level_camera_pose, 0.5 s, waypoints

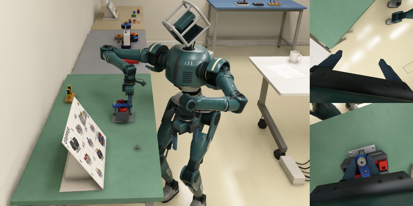R -137 941 1800, 0 100 0, 1 0 -100, 33. L 148 872 1274, 0 100 0, 80 0 60, 110. Base. Camera 1046, 1 46 89, 100 -1 0
R466735700500600500501500400033 L537718568500600500580500560110 B500500500

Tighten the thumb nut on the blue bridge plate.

R466736700500600500589500455033 L537718569500600500581500559110
